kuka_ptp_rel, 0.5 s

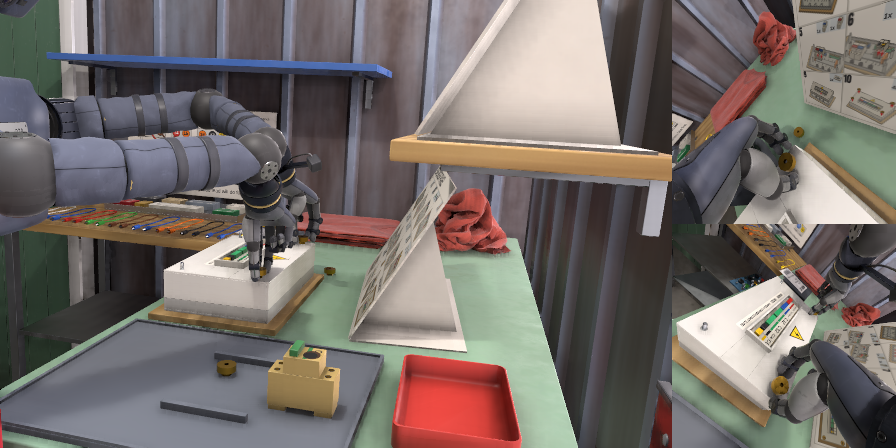R joints 85 27 -84 77 110 -65 -45, 574 -33 922, 0 0 -100, 1 100 0, 34, tips 15 22 125, 23 72 125, 6 71 125, -10 40 66, -22 39 60. L joints 101 34 -108 91 66 -95 118, 609 238 921, 1 0 -100, -48 -88 0, 34, tips 15 -22 124, 24 -71 125, 6 -71 125, -10 -40 66, -22 -39 60. Torso joints 628. Base. Camera 774 -968 1192, -8 98 -19, 99 9 5

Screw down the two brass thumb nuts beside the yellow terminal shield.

R: PTP_REL {A1 0.67, A2 -13.93, A3 2.09, A4 -24.28, A5 6.92, A6 -26.78, A7 -39.93}
R: GRIP(22.5)
R: SET_thumb({thumb_x 0.0, thumb_y 3.1, thumb_z -0.7})
R: SET_index({index_x 0.1, index_y -9.7, index_z 0.5})
R: SET_middle({middle_x 0.5, middle_y -7.9, middle_z 0.4})
L: PTP_REL {A1 1.41, A2 -11.37, A3 -6.41, A4 -20.02, A5 19.50, A6 -9.56, A7 23.65}
L: GRIP(9.1)
L: SET_thumb({thumb_x 0.3, thumb_y -8.8, thumb_z -0.1})
L: SET_index({index_x -1.0, index_y 9.5, index_z 0.0})
L: SET_middle({middle_x 0.1, middle_y 4.4, middle_z 0.3})
SET_torso({t1 -1.2})
